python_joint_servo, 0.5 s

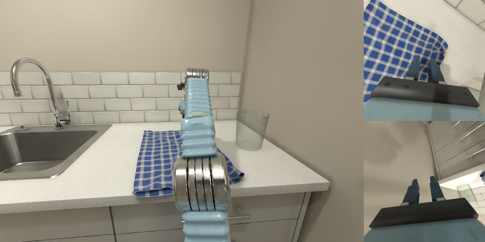R joints -36 10 35 83 -23 69 16, 306 139 990, 37 53 -76, -82 58 0, 30. L joints 34 -6 -41 48 -15 81 -156, 74 731 1003, 1 58 -81, 96 22 17, 26. Torso joints 254. Camera -21 95 1204, 9 95 -29, 100 -9 0
right.servo_j([-0.636, 0.171, 0.617, 1.452, -0.403, 1.202, 0.280])
right.gripper.move(0.030)
left.servo_j([0.597, -0.110, -0.710, 0.841, -0.254, 1.419, -2.725])
left.gripper.move(0.026)
torso.move(0.254)

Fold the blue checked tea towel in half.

right.servo_j([-0.637, 0.173, 0.617, 1.449, -0.403, 1.205, 0.279])
left.servo_j([0.462, -0.065, -0.710, 0.792, -0.287, 1.304, -2.824])
